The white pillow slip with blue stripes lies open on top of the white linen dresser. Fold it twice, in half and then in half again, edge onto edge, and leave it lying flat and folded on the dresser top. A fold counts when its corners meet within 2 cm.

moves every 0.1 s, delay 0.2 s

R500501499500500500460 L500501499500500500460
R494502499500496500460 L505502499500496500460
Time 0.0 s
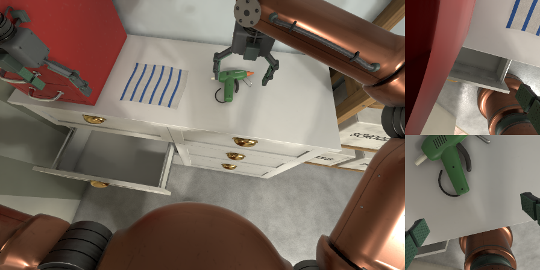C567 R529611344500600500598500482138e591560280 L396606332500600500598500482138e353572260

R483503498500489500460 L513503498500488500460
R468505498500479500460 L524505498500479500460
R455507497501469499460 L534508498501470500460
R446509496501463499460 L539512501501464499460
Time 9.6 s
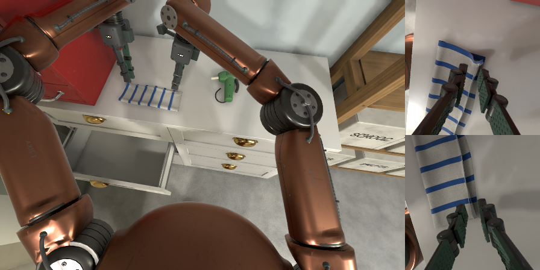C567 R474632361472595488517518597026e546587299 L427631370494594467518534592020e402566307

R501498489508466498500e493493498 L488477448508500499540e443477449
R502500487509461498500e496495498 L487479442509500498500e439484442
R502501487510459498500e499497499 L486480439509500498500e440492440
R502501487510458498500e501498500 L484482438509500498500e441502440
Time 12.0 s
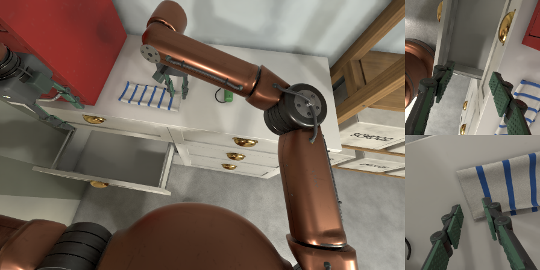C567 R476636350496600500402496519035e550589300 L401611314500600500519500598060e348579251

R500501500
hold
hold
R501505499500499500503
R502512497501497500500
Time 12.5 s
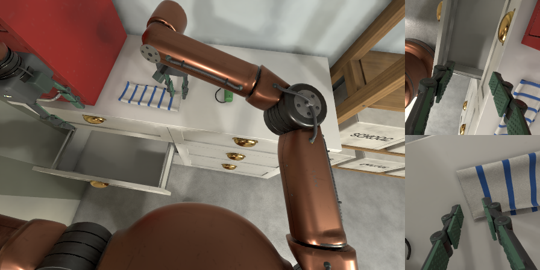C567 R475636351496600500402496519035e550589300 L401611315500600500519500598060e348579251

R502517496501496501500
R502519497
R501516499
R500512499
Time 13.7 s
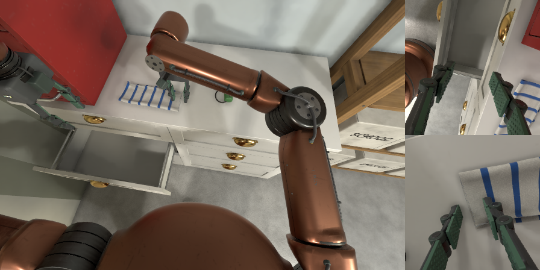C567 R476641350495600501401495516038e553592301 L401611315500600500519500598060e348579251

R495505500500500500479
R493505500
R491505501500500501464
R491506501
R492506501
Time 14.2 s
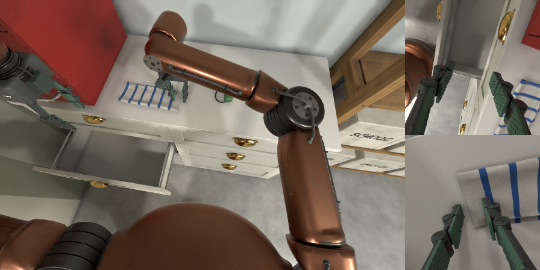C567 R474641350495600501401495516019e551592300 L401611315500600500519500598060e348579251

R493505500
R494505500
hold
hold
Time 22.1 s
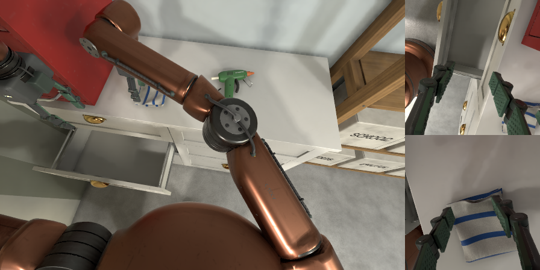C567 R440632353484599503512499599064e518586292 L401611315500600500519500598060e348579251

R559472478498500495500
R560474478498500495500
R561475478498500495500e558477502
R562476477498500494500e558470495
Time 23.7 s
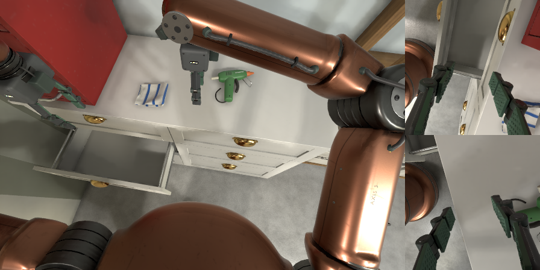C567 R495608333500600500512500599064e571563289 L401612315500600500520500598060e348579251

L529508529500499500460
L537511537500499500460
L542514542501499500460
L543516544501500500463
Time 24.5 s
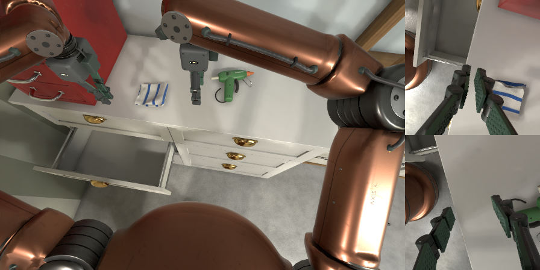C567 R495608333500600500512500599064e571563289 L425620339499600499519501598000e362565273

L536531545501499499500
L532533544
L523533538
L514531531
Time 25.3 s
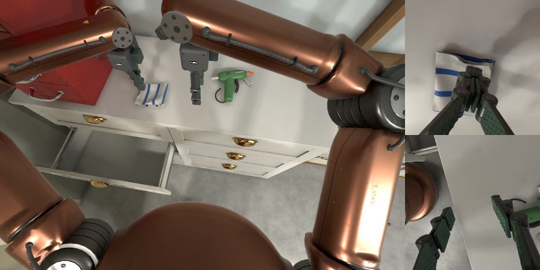C567 R495608333500600500512500599064e571563289 L438638362500600499518501598000e380566294

L492508514
L493507511
L495507508
L497507504
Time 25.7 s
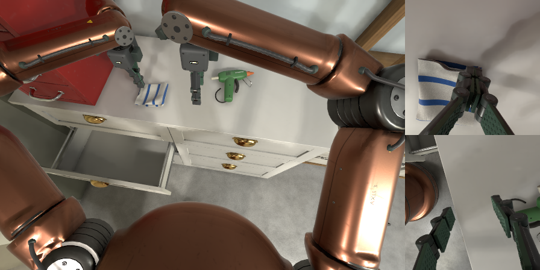C567 R495608333500600500512500599064e571563289 L436640367500600499518500598000e381568296

L499506502
L500503501
L500496500
L500489500e503491497
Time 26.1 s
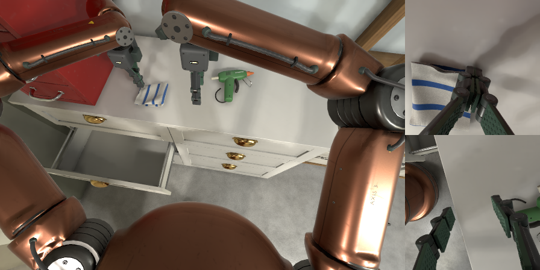C567 R495608333500600500512500599064e571563290 L435641368500600500518500598000e381569297

L500480498e502489495
L501474496
L501479496
hold
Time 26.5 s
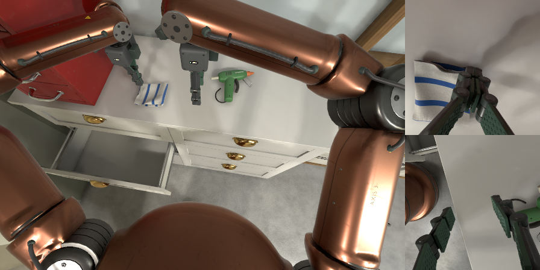C567 R495608332500600500512500599064e571563289 L435634367500600500518500598000e381566295

hold
hold
hold
L512502499
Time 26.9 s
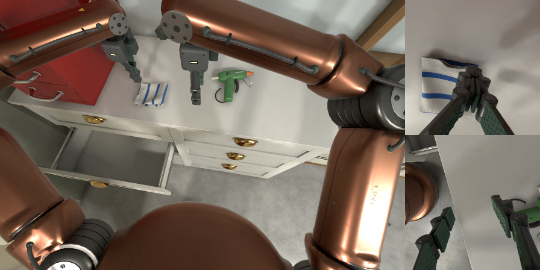C567 R495608332500600500512500599064e571563289 L435633366500600500518500598000e381565295

L524504498
L534510497
L534515497
L523519499
L511521501501500500500
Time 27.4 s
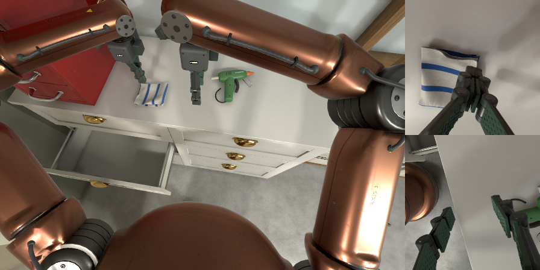C567 R495608332500600500512500599064e571563289 L443634366500600500518500598000e386565298

L502518502
hold
L498498500
L496488499
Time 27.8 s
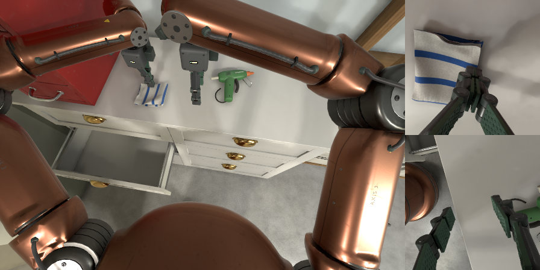C567 R495608332500600500512500599064e571563289 L447640366500600500518500598000e387567300

L489487498e496492493
L483492498e491496491
L483503500e492500494
L487512502e495503498
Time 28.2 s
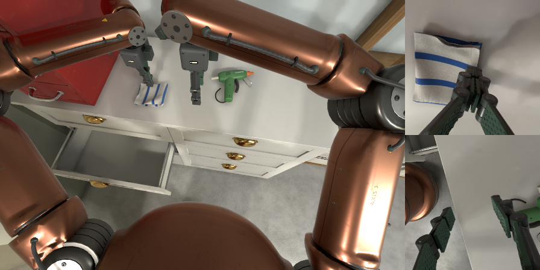C567 R495608332500600500512500599064e571563289 L445638366500600500518500598000e385565298

L494515502e498504501
L498512501
hold
L500502500
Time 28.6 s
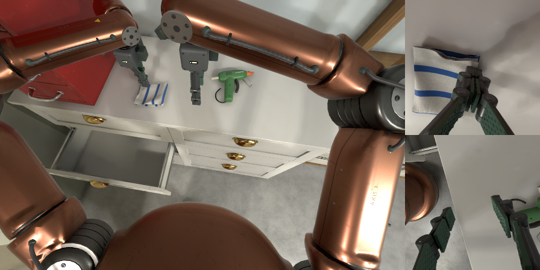C567 R495608332500600500512500599064e571563289 L441640366500600500518500598000e384566297

L499495499
L499487498
L497476495
L496471491
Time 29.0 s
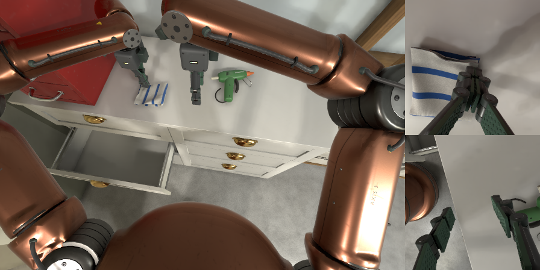C567 R495608333500600500512500599064e571563289 L440640366500600500518500598000e384566297

L496477492
hold
L499496498
hold
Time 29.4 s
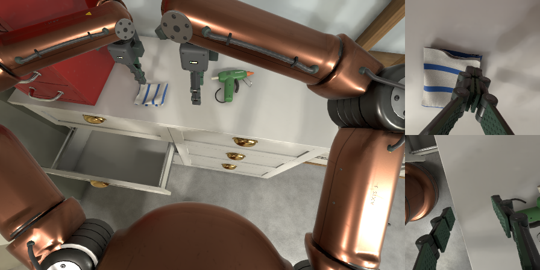C567 R495608333500600500512500599064e571563289 L439632364500600501518499598000e382564295

hold
hold
L495491488500500500540
L489480475500500500540
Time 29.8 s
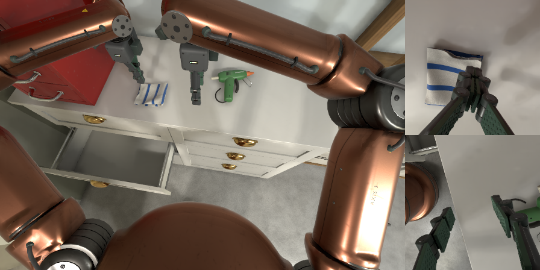C567 R495608333500600500512500599064e571563289 L439631364500600500518500598000e382564295

L481471459500500500540e473491468
L475468448500500500540
L471470442499500500540
L469471440499500500540
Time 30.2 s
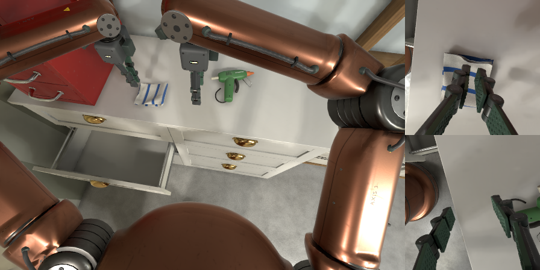C567 R495608332500600500512500599064e571563289 L433622351500600501518499598024e374562286

L468473438499500500540
L469475439499500501532
L473481448
L479486460
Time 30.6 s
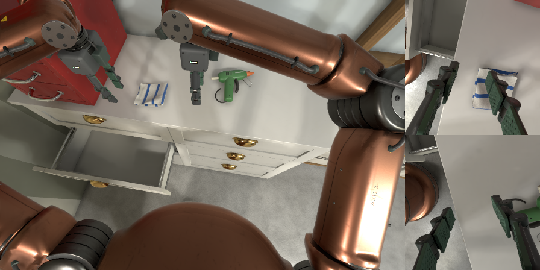C567 R495608332500600500512500599064e571563289 L423614334500600501518498598056e361566271

L487492476
hold
L498499495
hold
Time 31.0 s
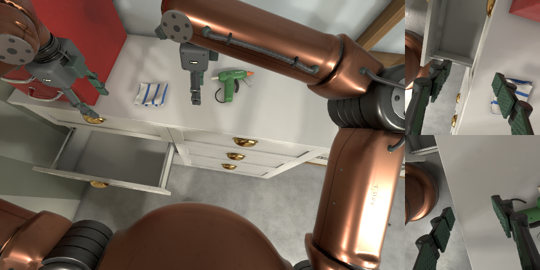C567 R495608332500600500512500599064e571563289 L418610324500600501518499598070e356569264

hold
hold
hold
hold
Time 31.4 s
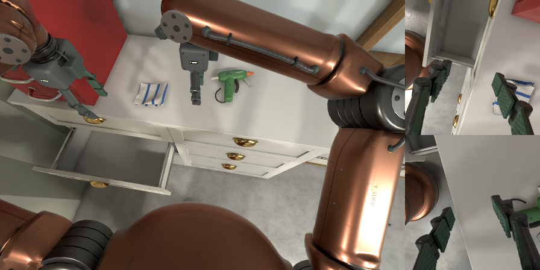C567 R495608332500600500512500599064e571563289 L418610324499600500518500598070e356569264

hold
hold
hold
hold
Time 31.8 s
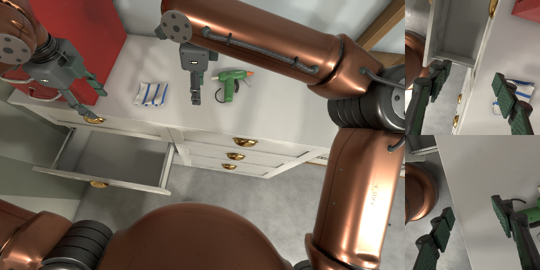C567 R495608332500600500512500599064e571563289 L418610324499600500518500598070e356569264

hold
hold
hold
hold
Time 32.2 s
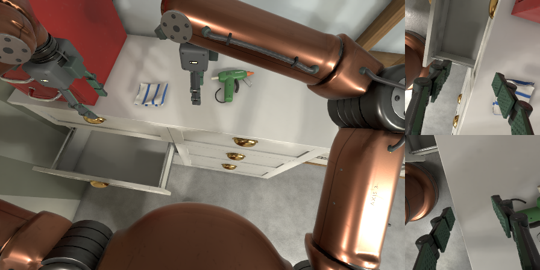C567 R495608332500600500512500599064e571563289 L418610324499600500518500598070e356569264

done
